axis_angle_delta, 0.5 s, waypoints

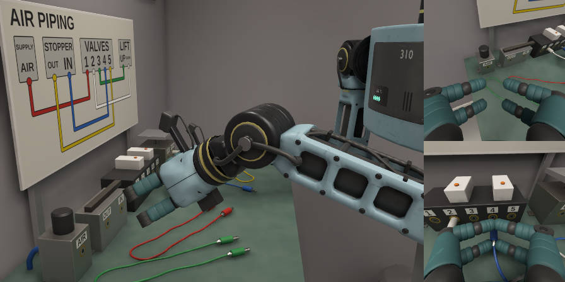R 576 -254 56, 87 -29 -41, -32 -95 0, 0, tips 19 -4 109, 19 6 110, -19 9 110, -19 -10 110. L 599 171 152, 65 -50 -58, -61 -79 1, 22, tips 19 19 109, 19 -19 109, -19 -19 109, -19 19 109. Base. Camera 561 695 380, -11 -96 -25, -99 11 0

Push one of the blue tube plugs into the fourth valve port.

right position: 1.2 -0.3 0.0; rotation: -0.08 0.01 -1.00 1.4; thumb: 0.0 0.8 -0.7; index: 0.0 -1.4 -1.2; middle: 0.0 -1.3 -1.2; ring: 0.0 1.3 -1.1
left position: 0.0 0.0 0.0; gripper: 2.2; thumb: 0.0 0.0 0.0; index: 0.0 0.0 0.0; middle: 0.0 0.0 0.0; ring: 0.0 0.1 0.0
base: 0.1 -0.1 0.1
